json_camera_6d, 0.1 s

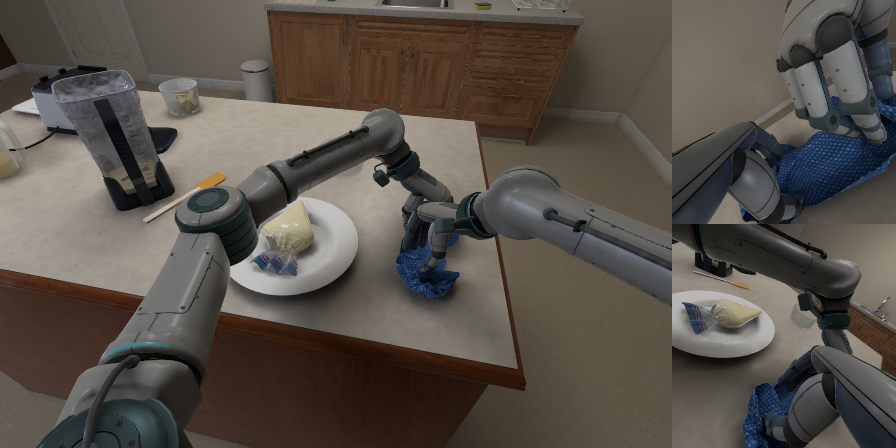R 139 52 600, -21 76 61, -27 -65 71, 38, tips 15 21 122, 21 74 123, 4 74 123, -12 75 120, -27 74 107. L 187 15 715, 1 82 57, -98 -11 18, 42, tips 15 -19 122, 21 -76 123, 4 -76 123, -13 -76 120, -28 -79 107. Camera 1420, 0 -74 -68
{"right": {"position": [0.139, 0.052, 0.600], "rotation": [-0.940, 0.015, -0.340, -0.269, -0.648, 0.713], "gripper": 0.038, "thumb": [0.015, 0.021, 0.122], "index": [0.021, 0.074, 0.123], "middle": [0.004, 0.074, 0.123], "ring": [-0.012, 0.075, 0.120], "little": [-0.027, 0.074, 0.107]}, "left": {"position": [0.187, 0.015, 0.715], "rotation": [-0.207, 0.556, -0.805, -0.978, -0.106, 0.178], "gripper": 0.042, "thumb": [0.015, -0.019, 0.122], "index": [0.021, -0.076, 0.123], "middle": [0.004, -0.076, 0.123], "ring": [-0.013, -0.076, 0.120], "little": [-0.028, -0.079, 0.107]}}

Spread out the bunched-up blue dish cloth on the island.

{"right": {"position": [0.140, 0.059, 0.608], "rotation": [-0.940, 0.015, -0.340, -0.268, -0.648, 0.713], "gripper": 0.038, "thumb": [0.015, 0.021, 0.122], "index": [0.020, 0.074, 0.123], "middle": [0.004, 0.074, 0.123], "ring": [-0.012, 0.074, 0.119], "little": [-0.027, 0.074, 0.107]}, "left": {"position": [0.187, 0.019, 0.719], "rotation": [-0.207, 0.553, -0.807, -0.978, -0.102, 0.181], "gripper": 0.045, "thumb": [0.016, -0.016, 0.123], "index": [0.021, -0.076, 0.123], "middle": [0.004, -0.076, 0.123], "ring": [-0.013, -0.077, 0.120], "little": [-0.028, -0.078, 0.107]}}
